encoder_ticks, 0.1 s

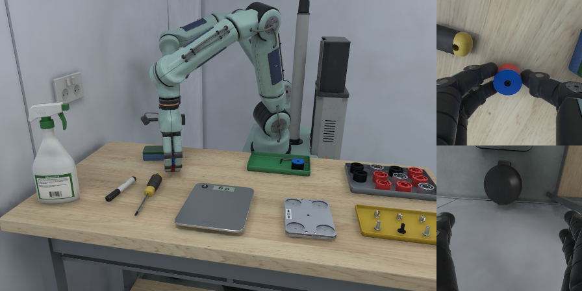R joints -41 37 -4 85 -39 84 -71, 527 70 70, 0 0 -100, 0 100 0, 152, tips 0 -92 177, 15 90 178, -15 90 178. L joints 31 2 -16 102 -35 72 53, 338 621 38, 0 0 -100, 42 -91 0, 31, tips 0 27 177, 15 -25 178, -15 -27 178. Torso joints 332. Camera -28 1621 496, 20 -91 -36, -98 -21 0
1586,2470,2004,3015,1609,3005,1243,152,0,-92,177,15,90,178,-15,90,178,2397,2071,1861,3214,1654,2869,2653,31,0,27,177,15,-25,178,-15,-27,178,332

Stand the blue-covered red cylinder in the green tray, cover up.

1586,2470,2004,3015,1609,3005,1243,152,0,-92,177,15,90,178,-15,90,178,2394,2048,1862,3212,1638,2901,2634,16,0,18,174,15,-18,176,-15,-19,176,332
